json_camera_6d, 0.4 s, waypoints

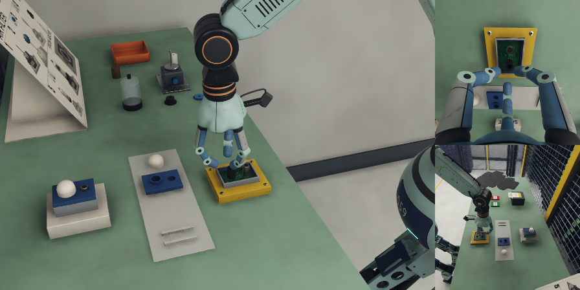R 15 27 935, 7 80 59, -22 59 -78, 28, tips 0 -22 146, 19 10 146, -19 11 147. Base. Camera 620, -1 -82 -57
{"arm": {"position": [0.015, 0.027, 0.935], "rotation": [0.974, 0.070, -0.217, -0.216, 0.594, -0.775], "gripper": 0.028, "thumb": [0.000, -0.022, 0.146], "index": [0.019, 0.010, 0.146], "middle": [-0.019, 0.011, 0.147]}, "base": [0.000, 0.000, 0.000]}

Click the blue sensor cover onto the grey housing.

{"arm": {"position": [-0.065, 0.019, 0.930], "rotation": [0.974, 0.071, -0.217, -0.216, 0.593, -0.776], "gripper": 0.050, "thumb": [0.000, -0.035, 0.147], "index": [0.031, 0.018, 0.147], "middle": [-0.030, 0.017, 0.147]}, "base": [-0.001, 0.000, 0.000]}
